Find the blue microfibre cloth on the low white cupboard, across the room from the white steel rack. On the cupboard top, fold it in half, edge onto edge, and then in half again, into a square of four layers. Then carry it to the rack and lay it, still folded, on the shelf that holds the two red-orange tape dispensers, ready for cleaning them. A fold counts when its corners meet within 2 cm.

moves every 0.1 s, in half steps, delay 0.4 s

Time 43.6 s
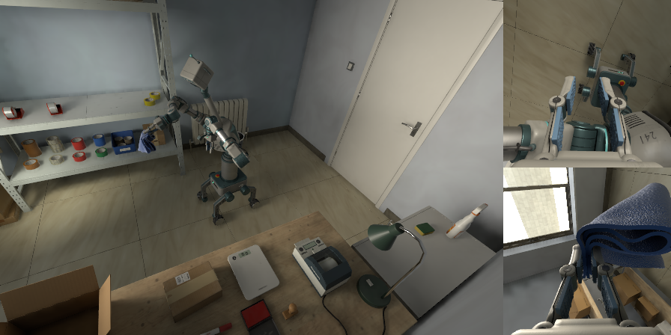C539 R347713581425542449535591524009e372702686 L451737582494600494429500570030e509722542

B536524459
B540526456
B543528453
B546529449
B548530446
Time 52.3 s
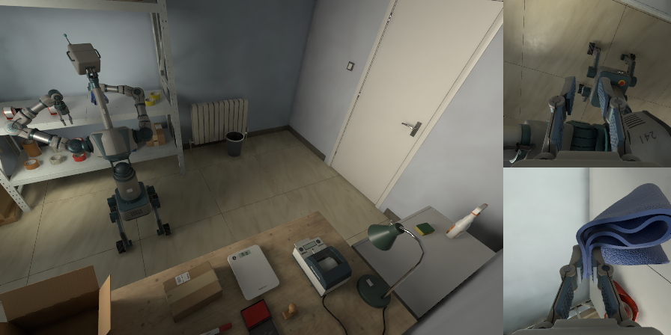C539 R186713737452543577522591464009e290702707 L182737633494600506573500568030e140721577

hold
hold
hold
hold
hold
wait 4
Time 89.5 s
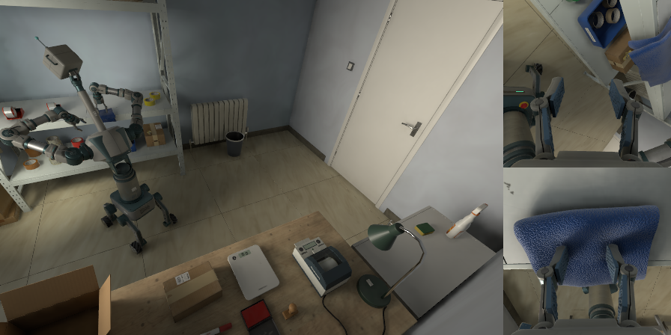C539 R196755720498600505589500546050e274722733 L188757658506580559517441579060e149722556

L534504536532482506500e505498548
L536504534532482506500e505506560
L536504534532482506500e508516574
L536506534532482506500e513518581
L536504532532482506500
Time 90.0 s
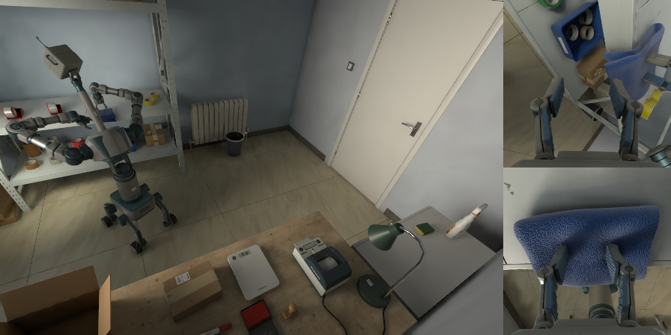C539 R196755720498600504589500546050e274722733 L195761673493567574498426567060e151719569

L536504532532482506500
L536504532532482506500
L536504530530482506500
L534504526528484506500
L521502517520490505500
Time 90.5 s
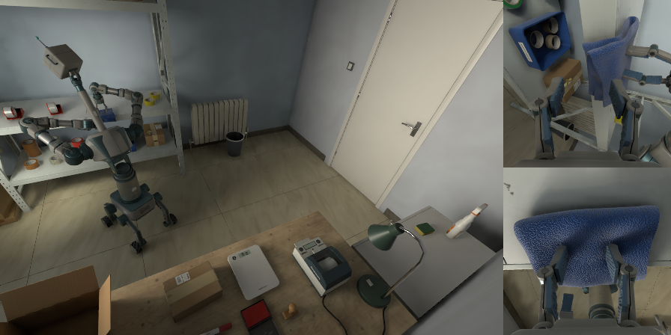C539 R197755720498600504589500546050e274722733 L204763683476542587493409542060e155721590

L508500504
hold
hold
hold
L500496498
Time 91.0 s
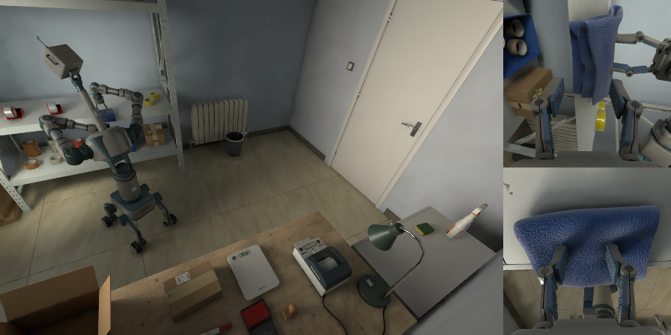C539 R197755720498600504589500546050e274722733 L213765691462519591493402518060e165728612

L498496496
hold
L498498496
hold
hold
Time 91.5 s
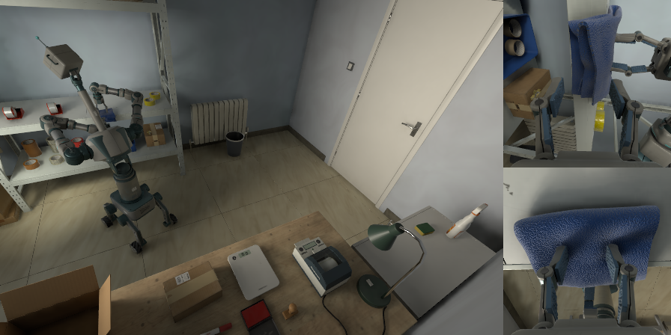C539 R197755720498600504589500546050e274722733 L213765691461517591493402516060e165728612

hold
L495496514504498502510
L486496531506496504500
L482498537508496504500e509506512
L484498537508496504500
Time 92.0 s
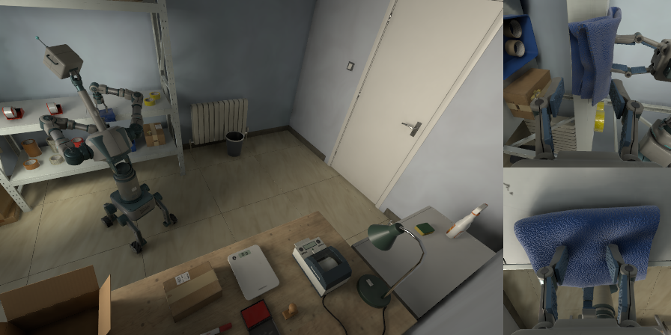C539 R197755720498600504589500546050e274722733 L212765690461517591493402516060e165728612

L482496537
L480494535e504498502
L480494533502500500500e500494498
L482494533e502498502
L485486525e500496498
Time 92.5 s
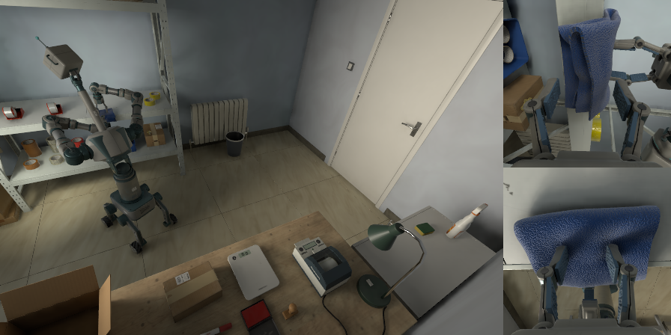C539 R197755720498600504589500546050e274722733 L209765700458511590496401510070e167729615

L491474515
L498468504
L502470498
L500482496
L500492498
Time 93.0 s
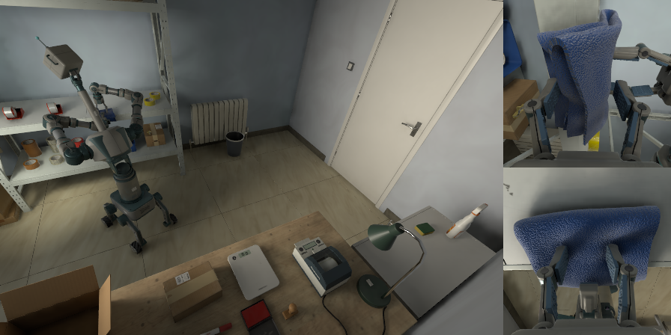C539 R196755720498600504589500546050e274722733 L203763709457510590496401509070e168727615

L500496498500500500500
hold
hold
L504494494
L505492490
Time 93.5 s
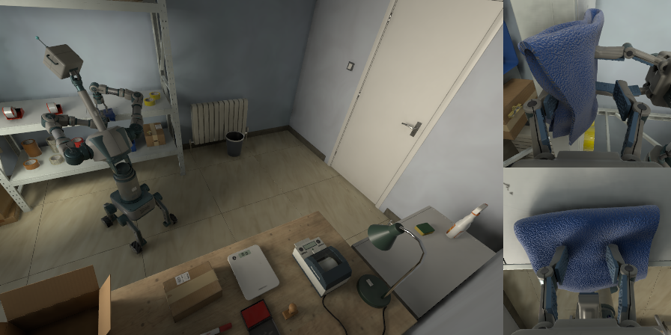C539 R197755720498600504589500546050e274722733 L203759709458511590496401510070e168725614

L505490488
L505492488
L504494492
hold
hold
L502498496
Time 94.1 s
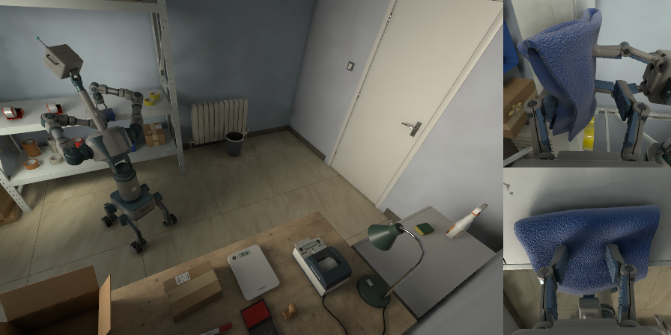C539 R197755720498600504589500546050e274722733 L204758708458511590496401510070e168724613

hold
hold
hold
R502500498 L504502492500500500460
R502502498 L505508488500500500460
L505510488500500500460
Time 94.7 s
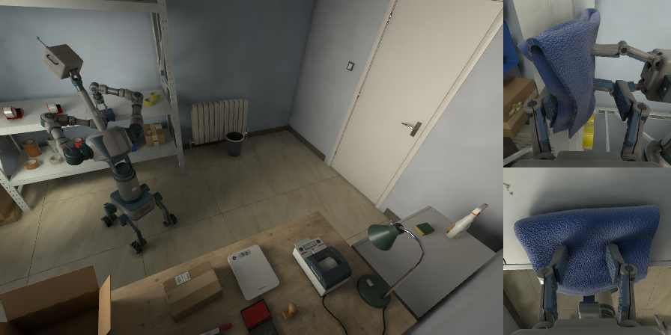C539 R197755720498600504589500546050e274722733 L205758707458511590496401510070e168724613

R500500498 L505508490500500500463
L504504492
L502498494502500500497
L505496488
L509496479500500500500
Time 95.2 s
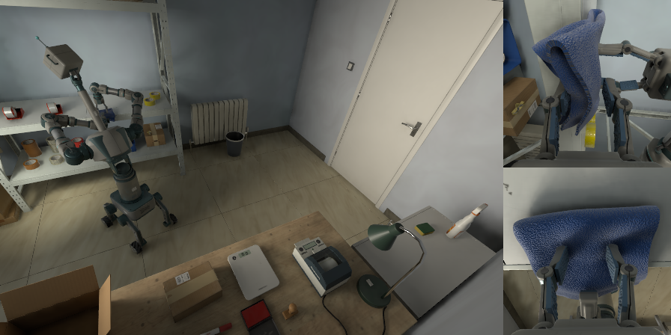C539 R197755720497600504589500546050e274722733 L206760705458511590496401510031e167725613

L511496475
L513496475
L511496475
L511496475e504492498
L511496477e500496498
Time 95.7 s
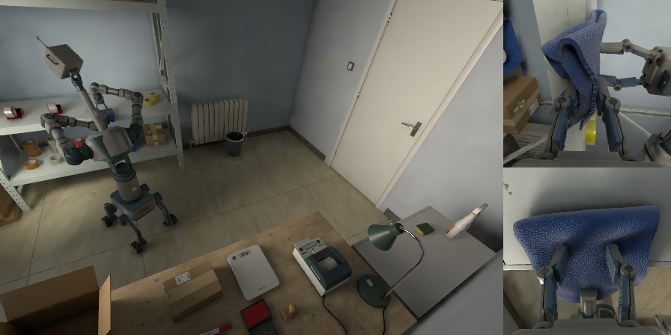C539 R197755720498600504589500546050e274722733 L207760702458511590495401510021e167725613

L511496477
L511496477
L513496477
L513496475e504488498
L511498477e510480497
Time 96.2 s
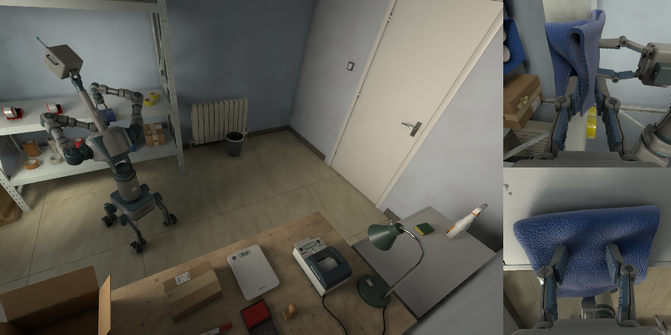C539 R197755720498600504589500546050e274722733 L210760696458511590496401510020e168723612

L505498486
hold
L500496498
hold
hold
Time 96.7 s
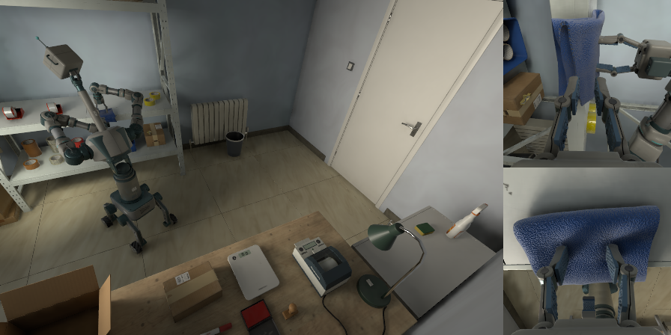C539 R197755720498600504589500546050e274722733 L213760690458510590496401510020e169720612

hold
L502498498
hold
hold
hold
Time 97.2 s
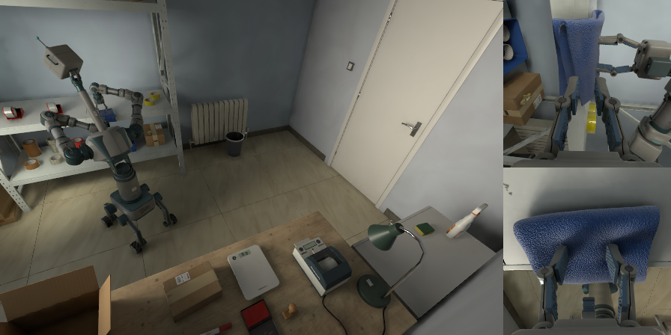C539 R197755720498600504589500546050e274722733 L213760690458511590496401510020e169720612

hold
hold
hold
hold
R493500512 L504488504494500498500
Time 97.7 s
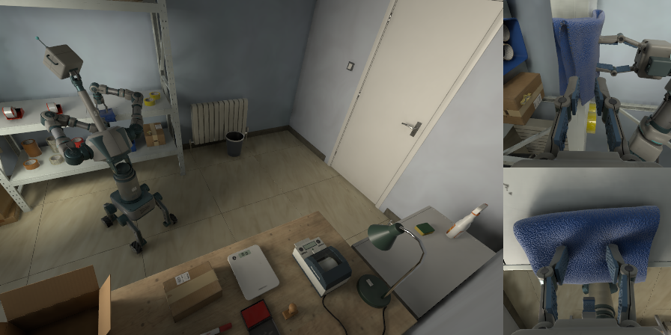C539 R197755720498600504589500546050e274722733 L213760690458511590496401510020e170720612

R486500527 L509480512490500495500
R480500535 L509476514488500493500
R478500541 L511476511488500493500
R476500541 L511476511488500495500
R476500541 L511476513488500495500
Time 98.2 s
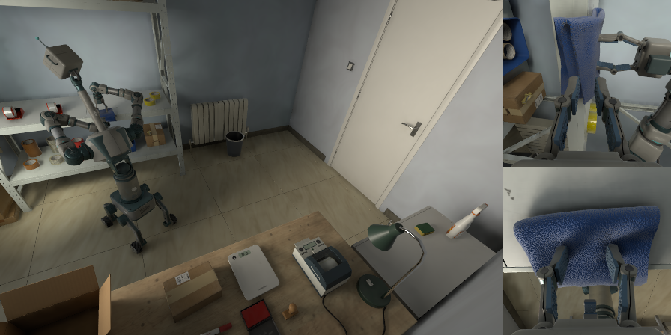C539 R196755722498600504589500546050e273722733 L214758691458514590494401513020e170720612

R476500543 L511476511488500495500
R476498543 L509476512486500495500
R478498541502498502500 L509476512488502493500
R480500537 L509476512488502493500
R482500533 L511476511488500495500
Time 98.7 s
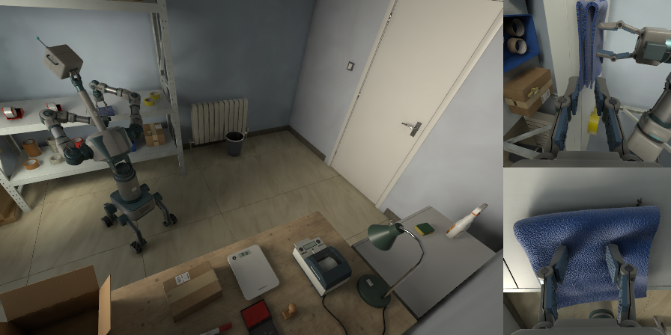C539 R190755733498600504589500547050e268723732 L216753695459526587489403523020e171716611

R486496527 L511474513488500495500
R493476514 L511476513488500493500e508490502
R502456500 L509478510488500495500
R521444481 L506484504494500496500
R542450468 L504492498
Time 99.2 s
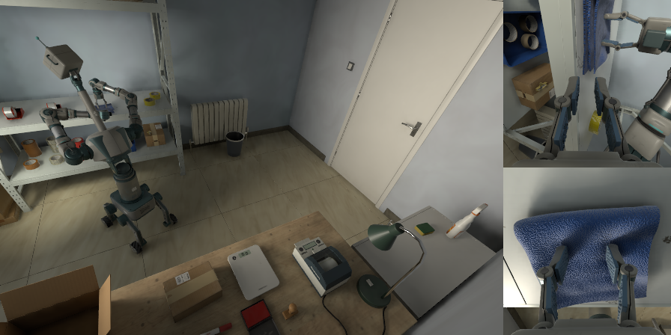C539 R184755744498600504588500547050e262724730 L219747699461540583483408536020e173714611

R556462461e547482509
R560476456
R556484459
R546486465
R527490478
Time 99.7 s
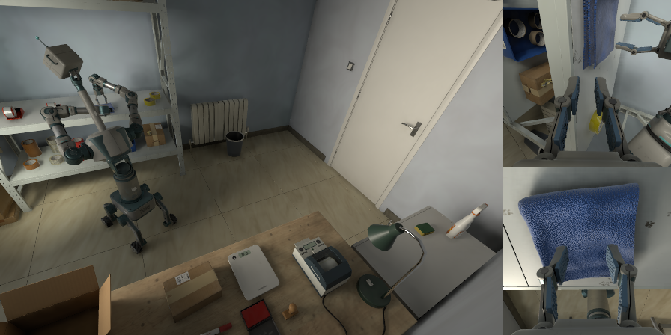C539 R189745742497600505588500547050e263720729 L220743701463547580480412542020e176711612

hold
hold
R500498498500500498500
R502500498500498498480
R505516510498490498500
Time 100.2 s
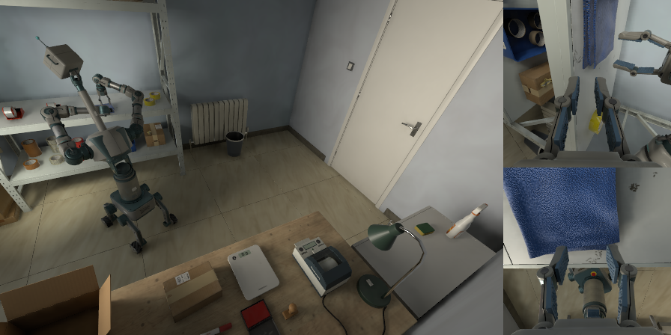C539 R200741734497600505588501547050e276718732 L220743701463547580480412542020e176711612

R507534522496482498500
R505542522496484498500
R505538512498490498500
R502530502
R502522498500498500500
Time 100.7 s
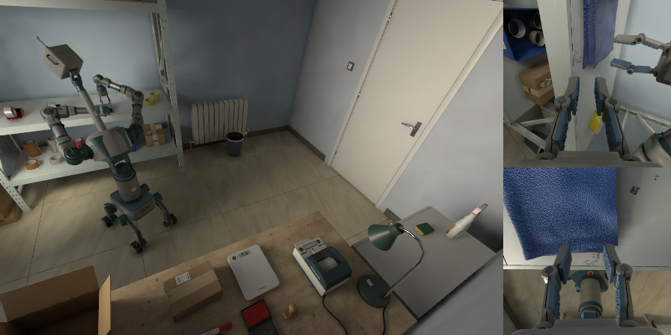C539 R201745736498600503586500552034e276719732 L220743701463547580480412542020e176711612

R502510498
hold
R500498496
hold
hold
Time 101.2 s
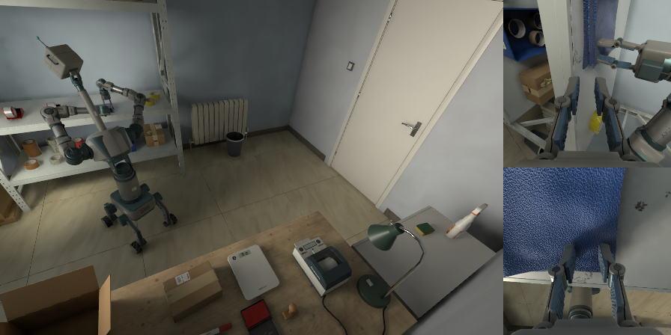C539 R201754738499600501582500558030e278725735 L220743701463547580480412542020e176711612

hold
R500498496
R498498494
hold
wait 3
R500494496
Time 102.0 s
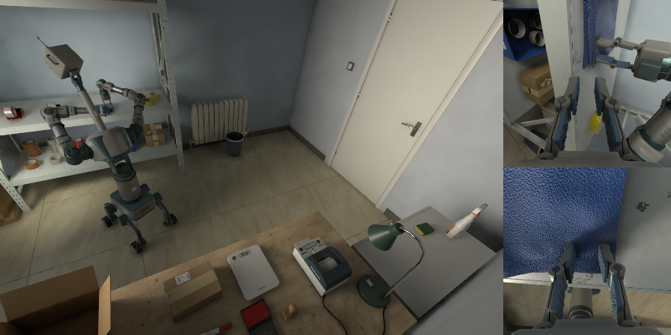C539 R201754738499600501582500558030e278725735 L220744701463547580480412542020e176711612

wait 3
R498496496500500500490
R496496494500500500490
R496498494500500500490
R498498496500500500494
hold
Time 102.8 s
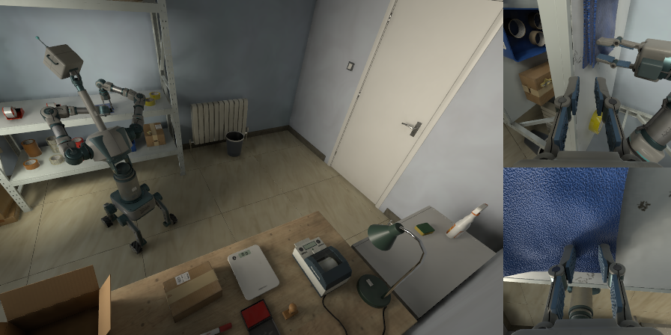C539 R201754738499600501582500558030e277725735 L220744701463547580480412542020e176711612

R502496496
hold
hold
hold
R498496496500500500493
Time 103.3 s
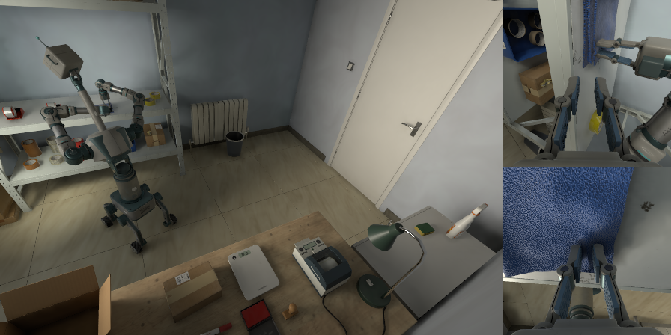C539 R200754737499600501582500558014e276725735 L220744701463547580480412542020e176711612

R496496494500500500493
R496498494500500500494
hold
R500496496
hold
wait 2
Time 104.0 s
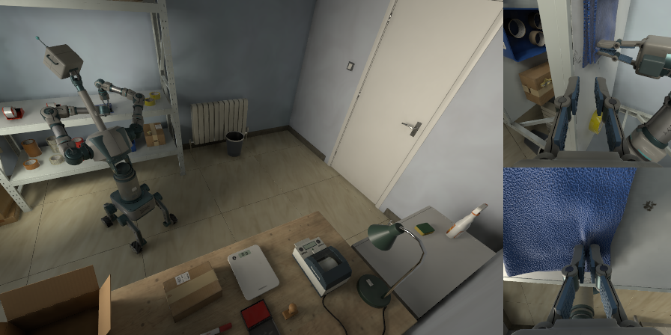C539 R199754737499600501582500558005e276725735 L220744701463547580480412542020e176711612

R502490498
R502484496
R500484492502504500500
R499490488502506500500e494490494
R499494484500508500500
R501496482500510500500
R501498482500512500500
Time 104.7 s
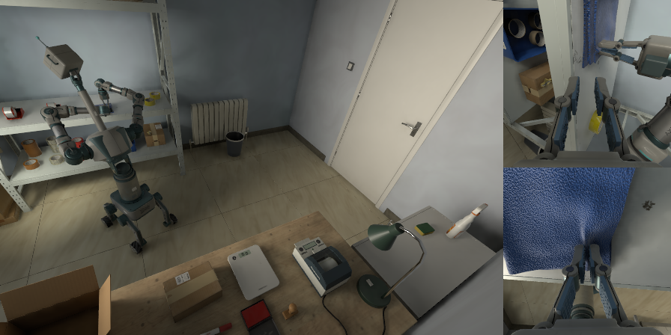C539 R199753737499600501582500558004e275724734 L220744701463547580480412542020e176711612

R501498484500510500500
hold
hold
R502496496
hold
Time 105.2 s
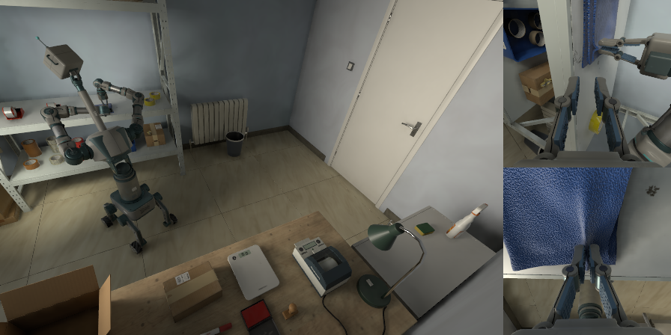C539 R199752733499600502586500550004e275723734 L220743701463547580480412542020e176711612

R500496496500502500500
R500496494500504500500
R501498490500504500500
R503498488500506500500
R503498488500506500500
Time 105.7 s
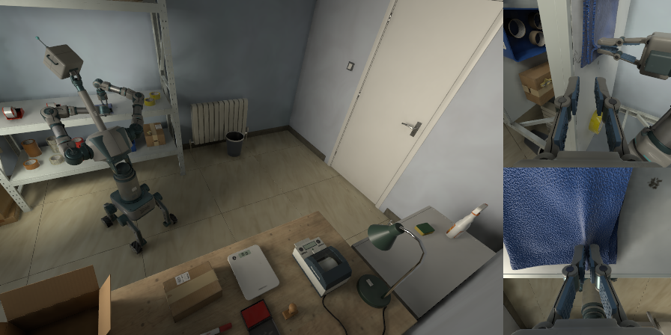C539 R199752732499600502587500549004e276722734 L220744701463547580480412542020e176711612

hold
hold
hold
R500502496
R500508494
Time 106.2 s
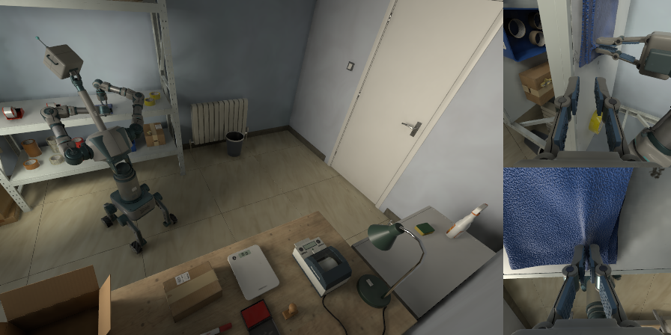C539 R199752730500600502589500545004e276722733 L220743701463547580480412542020e176711612

R502506494
R502500496
hold
hold
R506498500500502500527
R510498501
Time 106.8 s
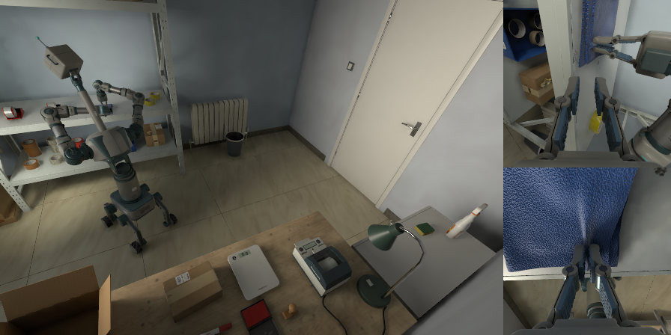C539 R199754730500600502590500545004e276723734 L220744701463547580480412542020e176711612

R512496503
R512496503
R508494502
R504486498
R504468494
R504452492
